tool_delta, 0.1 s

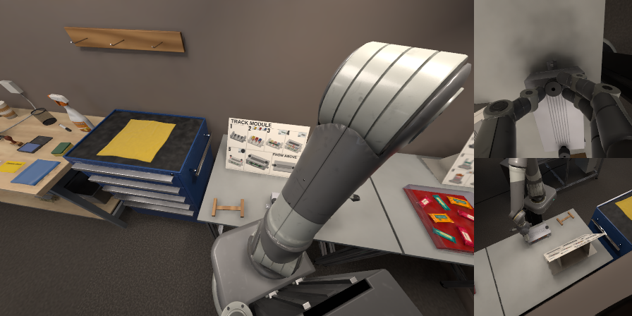R 365 700 287, 0 100 0, -35 0 -94, 27, tips 0 -24 175, 30 14 175, 0 26 178, -30 94 177. Base. Camera 787, 0 78 63, 100 0 0

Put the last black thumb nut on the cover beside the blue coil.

R501504499500500451508t500495500i500512502m500502500r500517491 B500500500
